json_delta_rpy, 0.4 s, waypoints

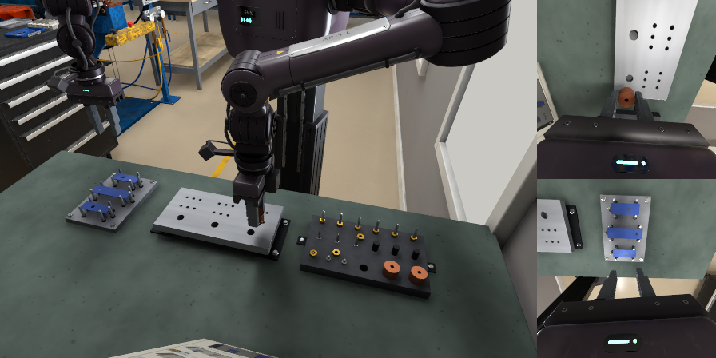R 403 -283 183, 0 0 -100, 34 -94 0, 34. L 413 138 103, 0 1 -100, -97 -23 0, 30. Base. Camera 824 395 571, -69 -38 -61, -49 87 0

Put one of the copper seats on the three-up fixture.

{"right": {"position": {"x": 0.2, "y": -1.3, "z": 0.0}}, "left": {"position": {"x": 31.5, "y": -158.2, "z": 1.2}, "rotation": {"roll": -0.2, "pitch": -0.1, "yaw": 0.0}, "grip": 0.00}, "base": {"forward": -0.1, "left": 0.1, "turn_left": 0.0}}
